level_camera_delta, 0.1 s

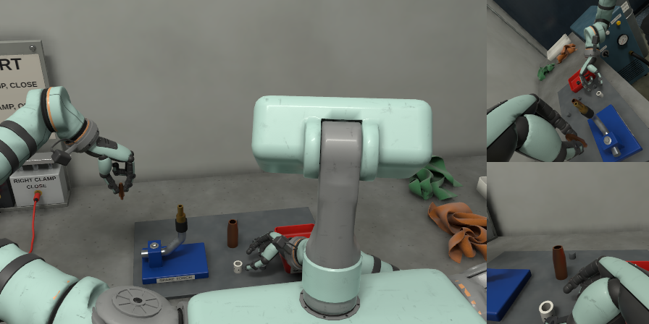R 24 759 837, -77 64 3, 4 0 100, 23, tips 13 15 104, 13 64 105, 5 37 62. L -230 569 823, 0 100 0, -92 0 -39, 0, tips 13 -32 104, 13 -49 105, 5 -38 53. Base. Camera 805, 1 52 85, 100 -1 0

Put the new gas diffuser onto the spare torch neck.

R487514500500500500495t500505499i500495499m500500499 L500500500500500500501t501492497i501509497m500501501 B500500500
